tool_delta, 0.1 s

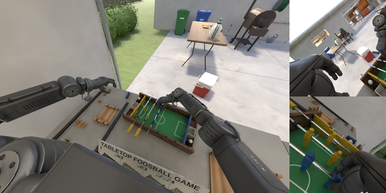R 125 613 431, -4 100 -7, -88 0 48, 9, tips 13 28 104, 20 49 105, 6 49 105, -8 36 47, -18 35 43. L -194 390 404, 27 91 30, -61 41 -68, 35, tips 13 -16 104, 20 -63 106, 5 -63 105, -8 -33 56, -18 -33 50. Base. Camera 681, 0 75 66, 100 0 0

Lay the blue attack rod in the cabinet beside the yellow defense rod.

R500499501500500500491t501500500i500499500m500499500r500499500l500500500 L500500500500500500499t500499500i500500500l500500500 B500500500
